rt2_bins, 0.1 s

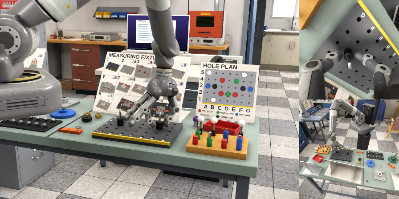R 556 103 36, -7 1 -100, -99 8 7, 29, tips 0 -27 176, 30 122 159, 0 25 178, -30 125 157. Base. Camera -22 -921 440, 45 86 -26, 89 -46 1

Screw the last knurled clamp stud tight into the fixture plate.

0 128 128 128 128 128 128 208 128 128 128 128 128 128 128 128 128 128 128 128 128 128 128
